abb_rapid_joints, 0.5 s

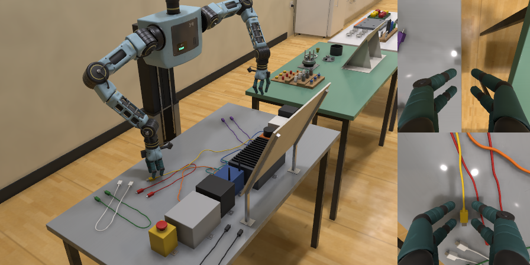R joints -39 77 -13 107 56 -46 57, 242 -423 38, 0 0 -100, 88 -48 0, 28, tips 18 -22 131, 19 21 131, -19 22 131, -19 -22 131. L joints -31 99 -17 115 74 -44 -56, 297 418 122, 0 0 -100, 0 100 0, 24, tips 19 20 131, 19 -20 131, -19 -21 131, -19 21 131. Torso joints 864. Base. Camera 1326 -1433 1051, -55 68 -49, 79 61 -6
T_ROB_R: MoveAbsJ [-39.4,77.1,-12.9,107.5,56.1,-45.5,56.8], vmax, fine, tool0;
T_ROB_R: g_MoveTo 27.7;
T_ROB_R: Set_thumb [18.5,-22.4,130.9];
T_ROB_R: Set_index [18.6,21.5,131.4];
T_ROB_R: Set_middle [-18.6,21.6,131.2];
T_ROB_R: Set_ring [-18.6,-21.6,130.9];
T_ROB_L: MoveAbsJ [-30.8,99.1,-17.0,115.3,73.8,-43.5,-56.3], vmax, fine, tool0;
T_ROB_L: g_MoveTo 24.3;
T_ROB_L: Set_thumb [18.6,20.4,131.3];
T_ROB_L: Set_index [18.6,-20.1,130.7];
T_ROB_L: Set_middle [-18.6,-20.5,131.0];
T_ROB_L: Set_ring [-18.6,20.9,131.2];
Set_torso [863.7];
Set_base [0.0,0.0,0.0];

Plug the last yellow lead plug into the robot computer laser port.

T_ROB_R: MoveAbsJ [-33.0,69.0,-16.8,102.6,52.4,-48.2,51.8], vmax, fine, tool0;
T_ROB_R: g_MoveTo 13.1;
T_ROB_R: Set_thumb [18.5,-15.7,131.0];
T_ROB_R: Set_index [18.6,12.3,131.2];
T_ROB_R: Set_middle [-18.6,13.2,131.0];
T_ROB_R: Set_ring [-18.6,-14.3,130.8];
T_ROB_L: MoveAbsJ [-30.9,98.9,-16.7,115.3,73.7,-43.8,-56.3], vmax, fine, tool0;
T_ROB_L: g_MoveTo 24.4;
T_ROB_L: Set_thumb [18.6,21.0,131.3];
T_ROB_L: Set_index [18.6,-20.2,130.8];
T_ROB_L: Set_middle [-18.6,-21.3,131.4];
T_ROB_L: Set_ring [-18.6,21.1,131.0];
